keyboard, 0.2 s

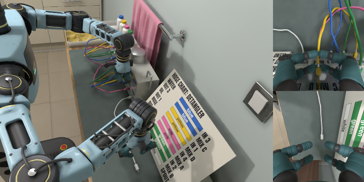R 64 679 385, 0 100 0, 94 0 34, 24, tips 19 -20 109, 19 20 109, -19 20 109, -19 -20 109. L -3 691 774, 0 100 0, -30 0 95, 0, tips 19 6 110, 19 -8 109, -19 -12 108, -19 12 108. Base. Camera 1590, 7 69 72, 99 -10 0

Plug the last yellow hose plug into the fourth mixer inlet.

L> d2
